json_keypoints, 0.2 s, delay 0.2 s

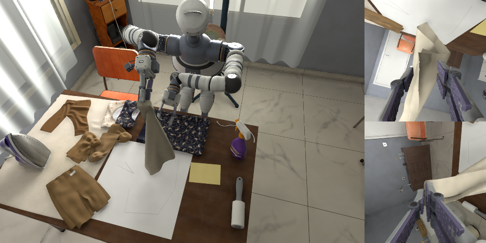R 649 -38 465, 88 18 -43, -45 12 -88, 2. L 536 -22 205, 95 0 -32, -10 95 -28, 45. Camera 1167 271 1064, -59 -19 -78, -27 96 -3
{"right": {"points": [542.7, -60.3, 516.2, 653.9, -39.4, 474.6, 643.9, -36.9, 455.0]}, "left": {"points": [422.7, -22.4, 243.2, 533.3, 9.3, 196.1, 539.7, -53.1, 214.5]}}

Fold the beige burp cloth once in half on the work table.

{"right": {"points": [542.7, -60.2, 516.6, 653.5, -39.1, 474.4, 644.5, -36.8, 456.7]}, "left": {"points": [463.4, -30.6, 230.8, 574.1, 0.5, 183.5, 580.3, -61.8, 202.3]}}
